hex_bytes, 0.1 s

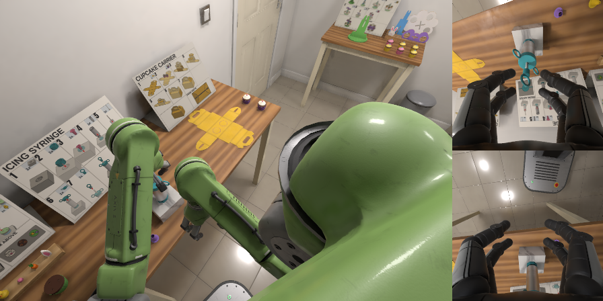R -66 644 232, 0 100 0, -64 0 -77, 56, tips 18 -36 147, 18 36 147, -18 36 147, -18 -36 147. L -230 543 340, -21 93 31, -76 4 -64, 40, tips 18 28 146, 18 -28 147, -18 -29 147, -18 29 147. Base. Camera 818, 0 79 62, 100 0 0

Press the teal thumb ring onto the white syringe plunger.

8027FC8008008008008DD80080080080080080080080080080080080087A866768800800800AE8800800800800800800800800800800800800800800800
